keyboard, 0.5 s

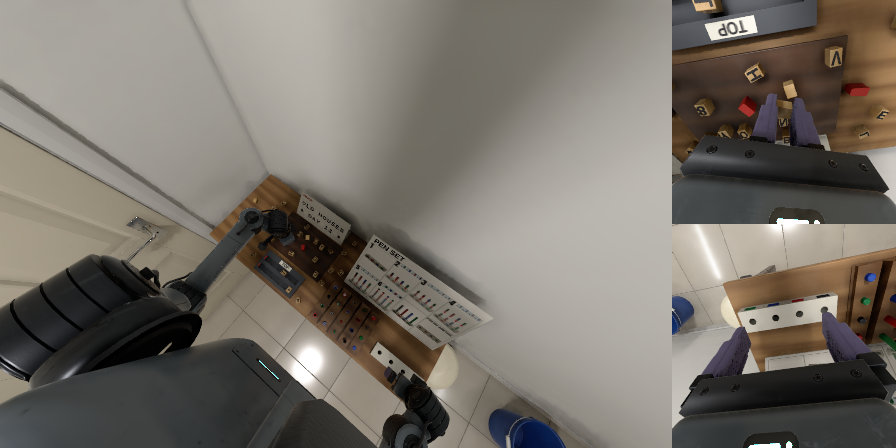R 207 832 -213, 0 100 0, -80 0 60, 94. L -200 894 278, -2 100 4, -55 -5 83, 21. Base. Head 37 69. Camera 971, 0 93 36, 100 0 0

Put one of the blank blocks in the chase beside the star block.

L> a15 s132 i6 e50 x9
